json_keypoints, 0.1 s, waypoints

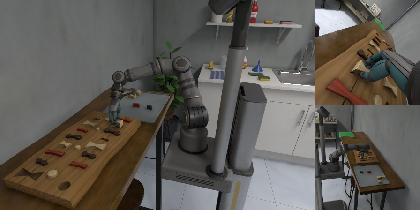R 432 70 61, -8 2 -100, 6 100 2, 11, tips 13 28 104, 20 51 105, 6 52 105. Base. Camera -6 864 580, 25 -87 -43, -96 -28 1
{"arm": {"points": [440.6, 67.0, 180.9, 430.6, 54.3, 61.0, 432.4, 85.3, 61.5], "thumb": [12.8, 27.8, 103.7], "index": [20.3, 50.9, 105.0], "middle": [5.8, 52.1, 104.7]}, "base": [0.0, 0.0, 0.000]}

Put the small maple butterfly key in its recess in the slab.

{"arm": {"points": [439.1, 67.3, 176.7, 432.5, 60.2, 56.7, 433.7, 80.1, 57.1], "thumb": [14.6, 41.3, 99.2], "index": [18.8, 43.6, 103.1], "middle": [5.2, 46.4, 102.5]}, "base": [-0.1, 1.1, 0.000]}
